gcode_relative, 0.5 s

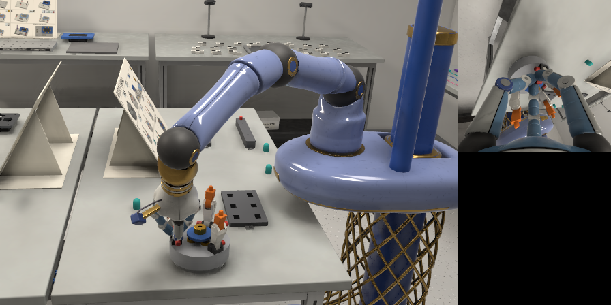R 511 339 936, -1 -41 -91, 8 -91 41, 3, tips 0 -5 145, 11 2 146, -12 4 146. Base. Camera 559 1310 1526, -14 -91 -39, -99 14 4

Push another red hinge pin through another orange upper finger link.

G91 G1 X1.8 Y-7.9 Z-0.5 A-0.2 B0.6 C-0.3 S0.0
M100 (index) -1.0 0.2 0.0
